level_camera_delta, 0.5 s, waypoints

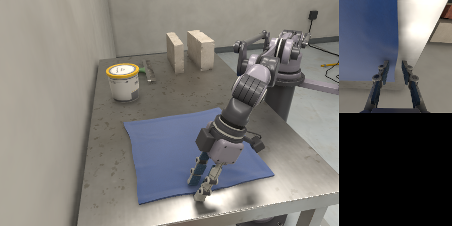R 47 436 392, -37 93 -8, 23 0 -97, 33. Camera 460, -2 53 85, 100 3 0

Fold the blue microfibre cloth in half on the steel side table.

R499502499500500500501
